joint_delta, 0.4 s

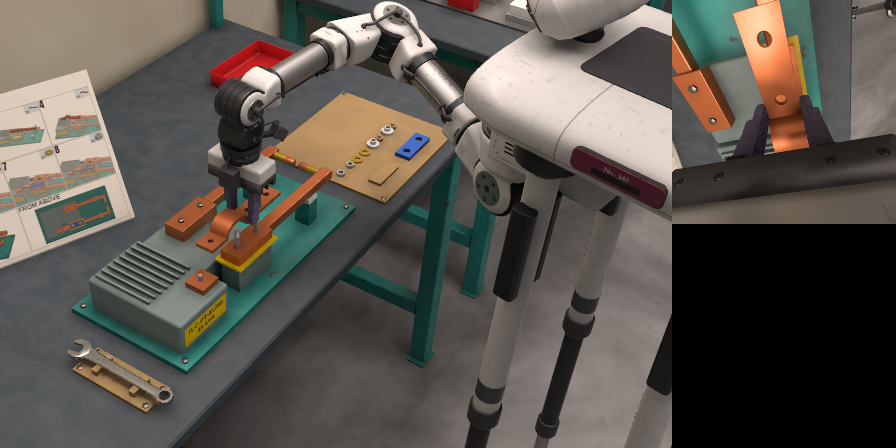R joints 15 110 -85 109 -69 88 -6, 581 307 1009, 0 0 -100, -98 -18 0, 36. Torso joints 625. Base. Camera -383 1175 2044, 51 -59 -63, -73 -68 5

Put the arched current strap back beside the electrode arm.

R439504489469500496528490 B500500500
